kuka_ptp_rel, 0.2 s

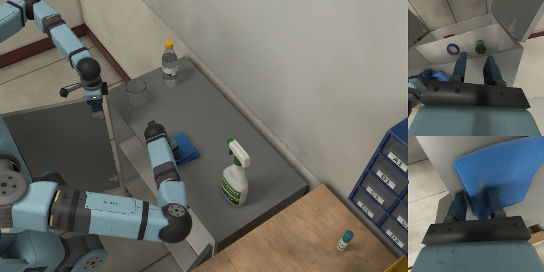R joints 76 39 -100 105 -121 70 -16, 576 -183 820, 26 0 -97, 97 -1 26, 44. L joints 81 32 -92 119 80 -88 63, 445 89 938, 0 0 -100, 42 91 0, 36. Torso joints 272. Camera 109 -990 2178, 37 48 -80, 82 -57 4

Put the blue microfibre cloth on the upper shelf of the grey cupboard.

R: PTP_REL {A1 0.06, A2 -0.08, A3 0.12, A4 -0.47, A5 0.16, A6 -0.19, A7 -0.47}
R: GRIP(25.7)
L: PTP_REL {A1 0.05, A2 -0.01, A3 0.02, A4 0.12, A5 0.00, A6 -0.05, A7 0.12}
